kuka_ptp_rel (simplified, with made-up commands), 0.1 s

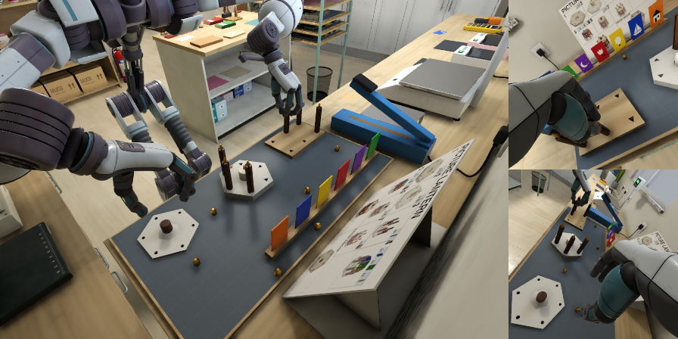R joints 93 57 -52 89 105 -83 -52, 742 -326 214, 0 0 -100, 17 99 0, 62, tips 21 17 153, 30 99 155, 5 99 155. L joints 124 66 -110 135 44 -69 81, 596 225 118, 0 0 -100, -100 -1 0, 6, tips 22 -44 153, 30 -65 154, 6 -76 155. Torso joints 425. Base. Camera 1161 -437 610, -57 49 -66, 70 71 -7

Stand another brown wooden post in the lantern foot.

R: GRIP(62.0)
L: PTP_REL {A1 0.61, A2 0.18, A3 0.58, A4 0.20, A5 1.13, A6 -0.44, A7 -0.55}
L: GRIP(0.0)
L: SET_thumb({thumb_x 0.8, thumb_y -6.5, thumb_z -2.2})
L: SET_index({index_x 0.0, index_y 3.0, index_z -1.6})
L: SET_middle({middle_x -0.1, middle_y 1.5, middle_z -1.2})
